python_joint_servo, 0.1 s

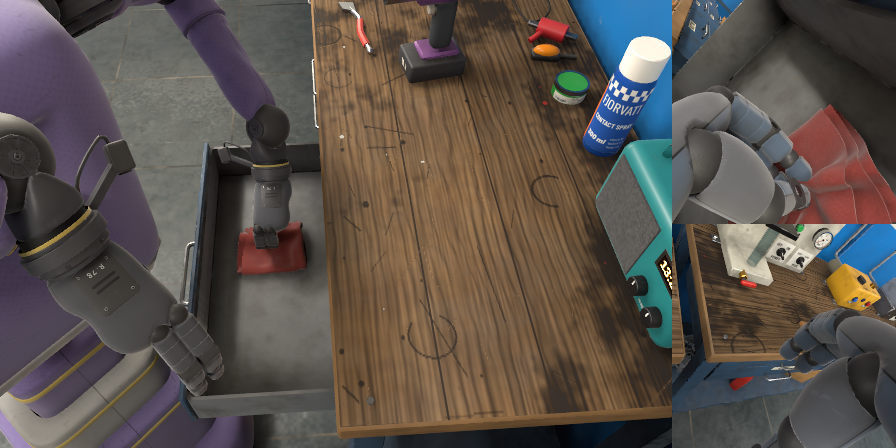R joints 103 0 -87 105 -117 100 -77, 406 80 1109, 0 0 -100, 100 0 0, 83, tips 17 -11 104, 26 92 107, 7 92 107. L joints -49 45 11 116 76 -34 -59, 200 361 756, 3 -2 -100, -71 70 -4, 0, tips 17 -27 106, 26 -39 106, 7 -39 106. Torso joints 382. Camera 667 19 1585, -39 44 -81, 75 66 -1
right.servo_j([1.790, -0.008, -1.522, 1.838, -2.048, 1.744, -1.351])
right.gripper.move(0.083)
right.move_thumb(0.017, -0.011, 0.104)
right.move_index(0.026, 0.092, 0.107)
right.move_middle(0.007, 0.092, 0.107)
left.servo_j([-0.861, 0.785, 0.187, 2.022, 1.330, -0.588, -1.023])
left.gripper.move(0.000)
left.move_thumb(0.017, -0.027, 0.106)
left.move_index(0.026, -0.039, 0.106)
left.move_middle(0.007, -0.039, 0.106)
torso.move(0.382)

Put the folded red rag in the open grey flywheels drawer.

left.servo_j([-0.819, 0.774, 0.142, 1.968, 1.344, -0.574, -1.065])
left.move_thumb(0.022, -0.063, 0.087)
left.move_index(0.026, -0.018, 0.090)
left.move_middle(0.007, -0.027, 0.098)
